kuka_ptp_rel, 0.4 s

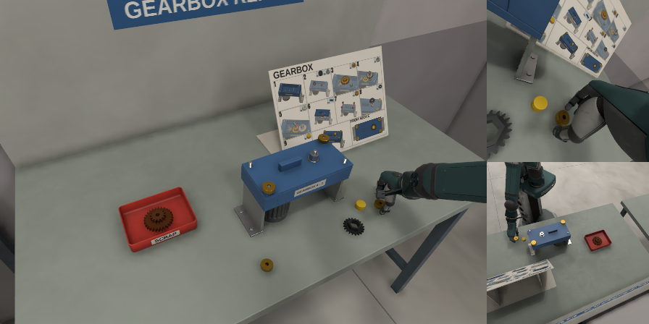R joints 68 25 111 7 0, 283 -516 18, 0 0 -100, 37 -93 0, 24, tips 15 19 124, 15 74 125, 6 44 74. Torso joints 479. Base. Camera 369 170 699, 32 -65 -69, -88 -47 3

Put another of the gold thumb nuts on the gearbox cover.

PTP_REL {A1 -0.12, A2 0.25, A3 -0.08, A4 -0.16, A5 0.09}
GRIP(17.5)
SET_thumb({thumb_x -0.4, thumb_y 4.8, thumb_z -0.2})
SET_index({index_x 0.0, index_y -5.1, index_z 0.0})
